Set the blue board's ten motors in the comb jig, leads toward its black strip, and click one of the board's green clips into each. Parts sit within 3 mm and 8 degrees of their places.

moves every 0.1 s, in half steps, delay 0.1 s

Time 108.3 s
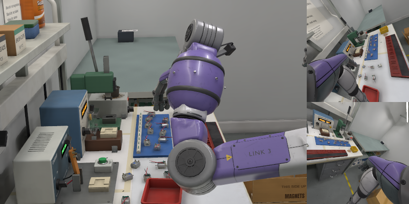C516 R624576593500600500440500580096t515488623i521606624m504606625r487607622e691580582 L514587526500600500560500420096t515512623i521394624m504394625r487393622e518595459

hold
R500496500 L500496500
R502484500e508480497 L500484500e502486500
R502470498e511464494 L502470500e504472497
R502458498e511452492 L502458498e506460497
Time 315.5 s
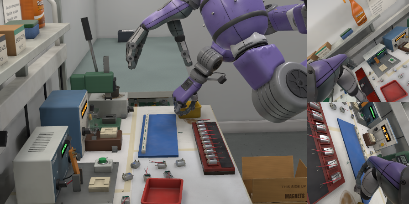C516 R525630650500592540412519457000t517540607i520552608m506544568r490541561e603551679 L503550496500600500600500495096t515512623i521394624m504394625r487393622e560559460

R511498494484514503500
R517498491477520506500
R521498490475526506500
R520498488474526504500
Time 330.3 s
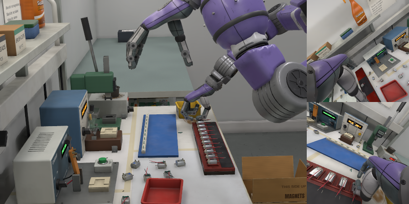C516 R532634642496599487401497511000t518536606i519558608m506543574r490540566e614550681 L503550496500600500600500495096t515512623i521394624m504394625r487393622e560559460

R500496500
R502494500t500496502
R500490500
R500486502t500499500
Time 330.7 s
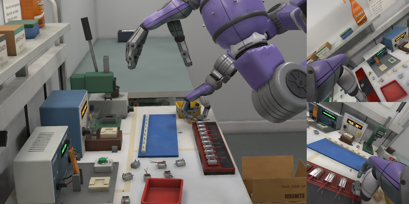C516 R532633642496599487401497511004t518533609i519558608m506543574r490540566e614550681 L503550496500600500600500495096t515512623i521394624m504394625r487393622e560559460

R506488509t500502498
R513492516t500503498
R518496519500498500500t500503498
R516496522
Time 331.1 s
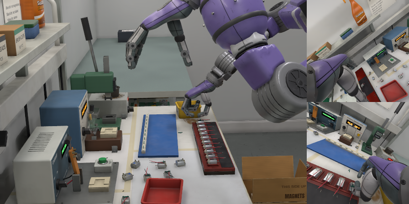C516 R533631643495599488401497511002t518534607i519558608m506543574r490540566e616548682 L503550496500600500600500495096t515512623i521394624m504394625r487393622e560559460

R510498512
hold
R500500500
hold
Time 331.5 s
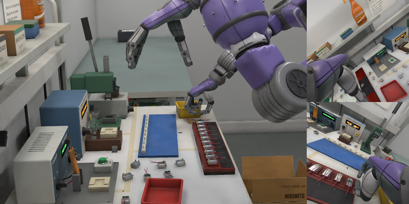C516 R536631646496599488401497510001t518535606i519558608m506543574r490540566e619547682 L503550496500600500600500495096t515512623i521394624m504394625r487393622e560559460

hold
hold
R483488507
R460476517
R427476533
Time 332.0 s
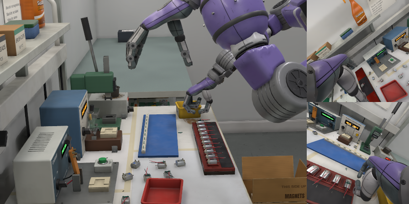C516 R532628648496599488401497510000t518535606i519558608m506543574r490540566e618547682 L503550496500600500600500495096t515512623i521394624m504394625r487393622e560559460

R397482549500502500500e435516491
R379492554
R378496556500502502500
R381506553500504502500
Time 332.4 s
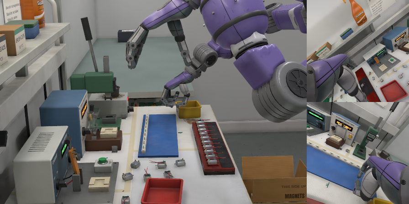C516 R512626657496599487401497511000t518535606i519558608m506543574r490540566e607550680 L503550496500600500600500495096t515512623i521394624m504394625r487393622e560559460

R385510553
R410518540
R444524526
R474526515
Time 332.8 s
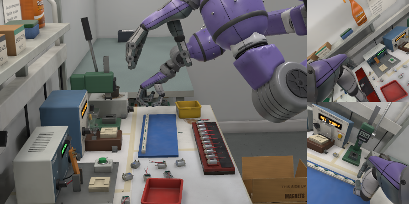C516 R491628665495599487401497512000t518535606i519558608m506543574r490540566e589555673 L502550496500600500600500495096t515512623i521394624m504394625r487393622e560559460

R491524508e486506490
R500520502
R500510500
R500506500
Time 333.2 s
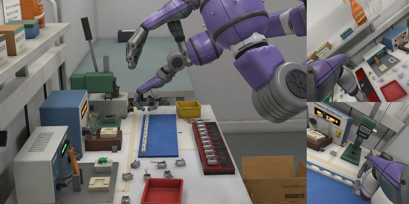C516 R489633667495599487401496513000t518535606i519558608m506543574r490540566e585558670 L503550496500600500600500495096t515512623i521394624m504394625r487393622e560559460

hold
hold
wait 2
R502512500
R502524500
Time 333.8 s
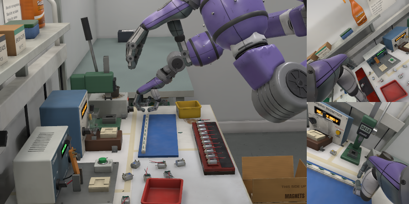C516 R489633667495599487401496513000t518535606i519558608m506543574r490540566e584558670 L503550496500600500600500495096t515512623i521394624m504394625r487393622e560559460

R500526500
R498520500
R500512500
R500508500500502500500
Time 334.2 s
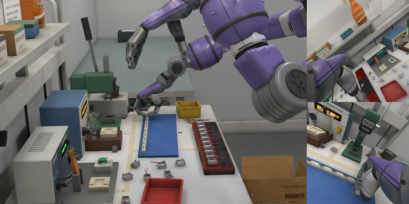C516 R489638667495599487401496513000t518535606i519558608m506543574r490540566e583561668 L503550496500600500600500495096t515512623i521394624m504394625r487393622e560559460

hold
hold
hold
Rt500501500i500497500
Rt500503500i500495500
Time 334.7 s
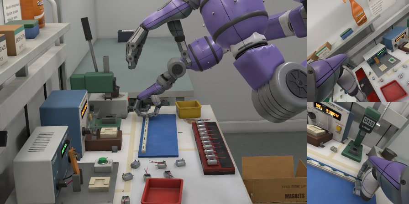C516 R489639667495599487401496513000t518535606i519558608m506543574r490540566e583561668 L503550496500600500600500495096t515512623i521394624m504394625r487393622e560559460

Rt500503500i500495500
Rt500503500i501495499
Rt500503500
Rt500504500
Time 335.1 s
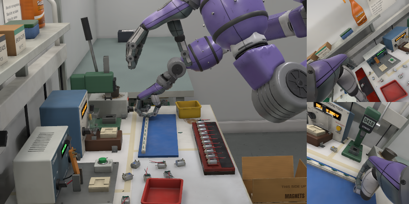C516 R489639667495599487401496513000t518539607i519552608m506543574r490540566e583561668 L503550496500600500600500495096t515512623i521394624m504394625r487393622e560559460

Rt500500499
Rt500501498i500497498m500500498r500500498
Rm500500497r500500497
Rt500503499i500497499m500500497r500500497
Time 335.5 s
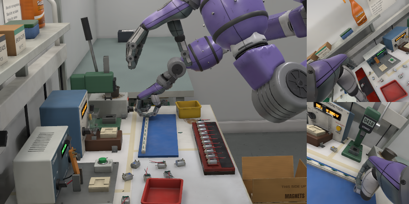C516 R489638667495599487401496513000t517539606i519551608m507543572r490540564e583561668 L503550496500600500600500495096t515512623i521394624m504394625r487393622e560559460

Rm500500497r500500497
Rm500500497r500501498
R500498500r500501498
R500494500m500501498
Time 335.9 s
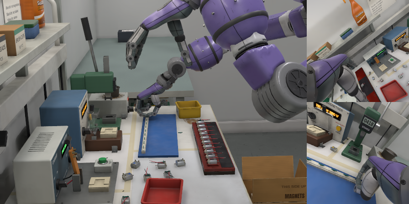C516 R489638667495599487401497513000t517539606i519551608m507543569r490541561e583561668 L503550496500600500600500495096t515512623i521394624m504394625r487393622e560559460

R500488500
R502480500
R511462492
R526446483
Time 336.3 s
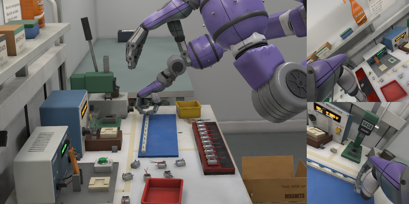C516 R490634666495599488401496513000t517539606i519551608m507544567r490541560e585558670 L503550496500600500600500495096t515512623i521394624m504394625r487393622e560559460

R547448467500498500500
R567464454
R576482448
R580494445498498498500
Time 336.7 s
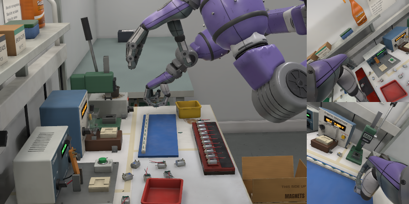C516 R502626658494599488401496513000t517539606i519551608m507544567r490541560e597552677 L503550496500600500600500495096t515512623i521394624m504394625r487393622e560559460

R576500446498496498500
R578502446
R578502446
R576502446500498498500
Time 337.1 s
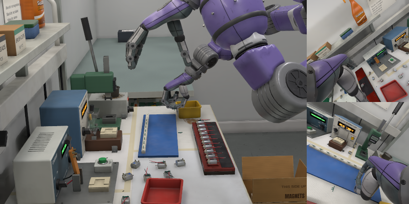C516 R516626648495599488401496511000t517539606i519551608m507544567r490541560e606551680 L503550496500600500600500495096t515512623i521394624m504394625r487393622e560559460

R577502444
R574502448
R560502459500498500500
R538502473
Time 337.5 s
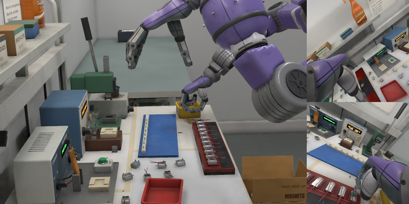C516 R532626638495599488401496511000t517539606i519551608m507544567r490541560e614549681 L503550496500600500600500495096t515512623i521394624m504394625r487393622e560559460

R518508487
R506514497
R500514500
R500510500
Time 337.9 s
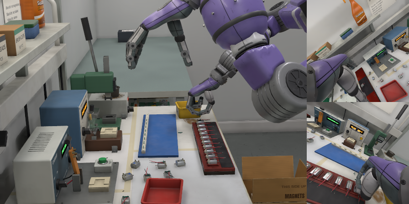C516 R535628635495599488401496510000t517539606i519551608m507544567r490541560e616549682 L503550496500600500600500495096t515512623i521394624m504394625r487393622e560559460

R500506500
hold
hold
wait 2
R500506490
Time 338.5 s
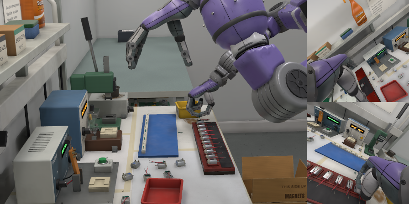C516 R535629635495599488401496510000t517539606i519551608m507544567r490541560e615549682 L503550496500600500600500495096t515512623i521394624m504394625r487393622e560559460

R499512482498502500500
R499516484
R500516490
R499510496
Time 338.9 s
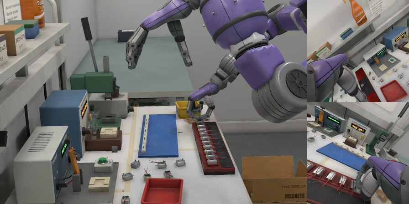C516 R535631633495599487401496511000t517539606i519551608m507544567r490541560e614551681 L503550496500600500600500495096t515512623i521394624m504394625r487393622e560559460

R500504498
hold
Rt501502499i501497497
R500502500
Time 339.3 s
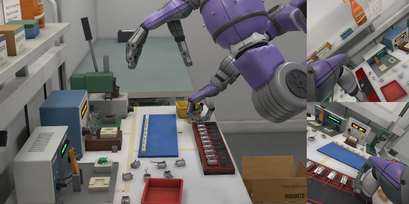C516 R535632632495599487401496511000t517539606i519551608m507544567r490541560e613552681 L503550496500600500600500495096t515512623i521394624m504394625r487393622e560559460

R500506502502500498500
R500508502
R500508502e494498499
R500506500e496496501
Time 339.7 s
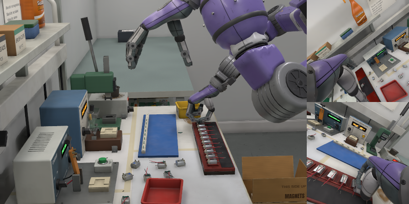C516 R535633633496599487401497511000t518539606i519551608m507544567r490541560e612552681 L503550496500600500600500495096t515512623i521394624m504394625r487393622e560559460

Re496496501
R500502500
hold
hold
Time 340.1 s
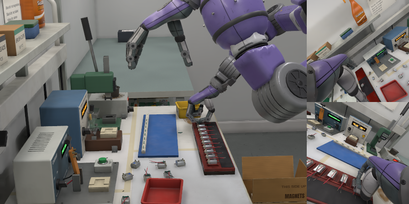C516 R535634633496599487401497511000t518539606i520551608m507544567r490541560e611551681 L503550496500600500600500495096t515512623i521394624m504394625r487393622e560559460

R500502498
R499502496
hold
hold
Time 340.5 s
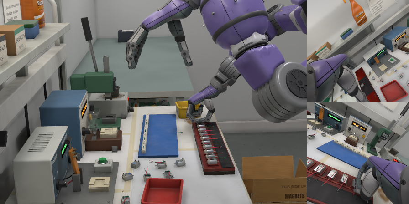C516 R535634632496599488401497511000t518539606i520551608m507544567r490541560e611551681 L503550496500600500600500495096t515512623i521394624m504394625r487393622e560559460

R500498498
R500494498
R498496500
R499500504
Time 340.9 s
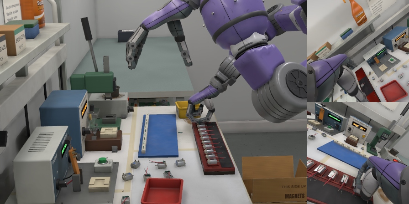C516 R535633632496599487401497511000t518539606i520551608m507544567r490541560e611551681 L503550496500600500600500495096t515512623i521394624m504394625r487393622e560559460

R499502504
R500504502
hold
hold
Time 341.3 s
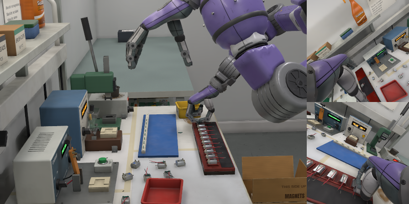C516 R535634632496599487401497511000t518539606i520551608m507544567r490541560e611551681 L503550496500600500600500495096t515512623i521394624m504394625r487393622e560559460

R500502498
R499502496
hold
hold
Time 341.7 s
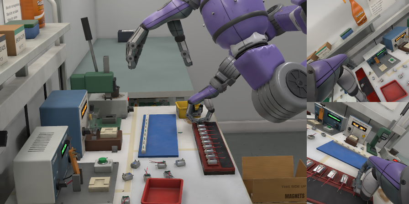C516 R535633632496599488401497511000t518539606i520552608m507544567r490541560e611551681 L503550496500600500600500495096t515512623i521394624m504394625r487393622e560559460

hold
R502498498
hold
R500498500
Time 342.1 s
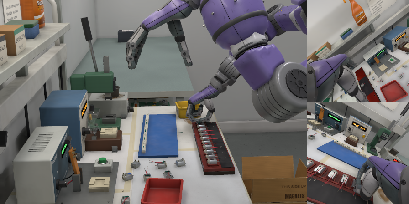C516 R535633632496599487401497511000t518539606i520552608m507544567r490541560e611551681 L503550496500600500600500495096t515512623i521394624m504394625r487393622e560559460

R500498502
R501500504
R500504502
hold
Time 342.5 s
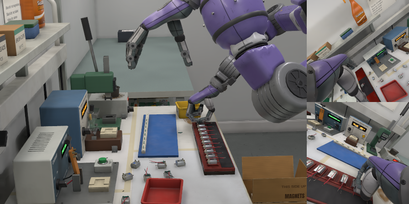C516 R535633632496599487401497511000t518539606i520552608m507544567r490541560e612551681 L503550496500600500600500495096t515512623i521394624m504394625r487393622e560559460

hold
hold
R500502498
R499502496
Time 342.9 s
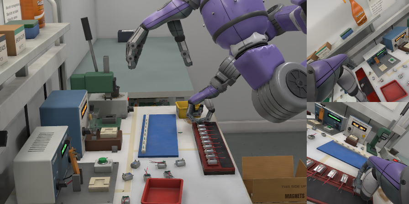C516 R535634632496599487401497511000t518539606i520552608m507544567r490541560e611551681 L503550496500600500600500495096t515512623i521394624m504394625r487393622e560559460

hold
hold
R500498498
R500496498
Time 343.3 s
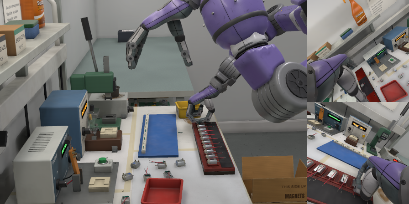C516 R535633632496599487401497511000t518539606i520552608m507544567r490541560e611551681 L503550496500600500600500495096t515512623i521394624m504394625r487393622e560559460

hold
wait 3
R498500502
R498502502
R500504502
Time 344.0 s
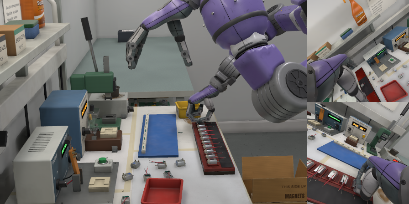C516 R535633632496599487401497511000t518539606i520552608m507544567r490541560e611551681 L503550496500600500600500495096t515512623i521394624m504394625r487393622e560559460

hold
R500502500
hold
hold
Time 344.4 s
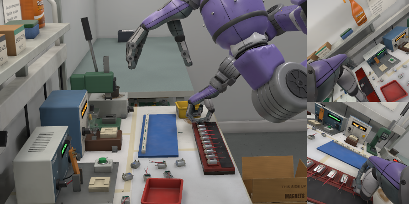C516 R535633632496599487401497511000t518539606i520552608m507544567r490541560e611551681 L503550496500600500600500495096t515512623i521394624m504394625r487393622e560559460

R500502498
hold
hold
R500502498
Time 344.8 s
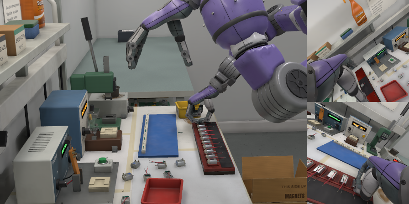C516 R535634632496599487401497511000t518539606i520552608m507544567r490541560e611552681 L503550496500600500600500495096t515512623i521394624m504394625r487393622e560559460

hold
hold
R500498500
R502496500
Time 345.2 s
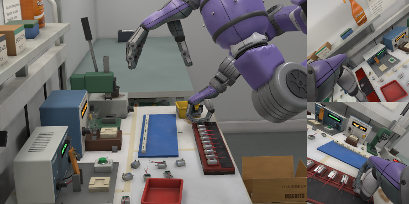C516 R535634632496599487401497511000t518539606i520552608m507544567r490541560e611552681 L503550496500600500600500495096t515512623i521394624m504394625r487393622e560559460

R502496502
R503498504
R501502504
R500504502
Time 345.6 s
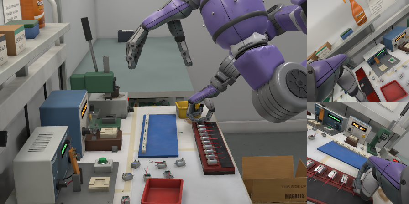C516 R535633632496599487401497511000t518539606i520552608m507544567r490541560e612551681 L503550496500600500600500495096t515512623i521394624m504394625r487393622e560559460

R500504500
hold
hold
R500502498
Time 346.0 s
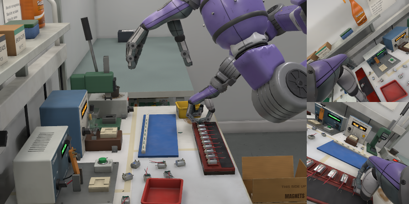C516 R535634632496599487401497511000t518539606i520552608m507544567r490541560e612551681 L503550496500600500600500495096t515512623i521394624m504394625r487393622e560559460

R499502496
hold
hold
hold
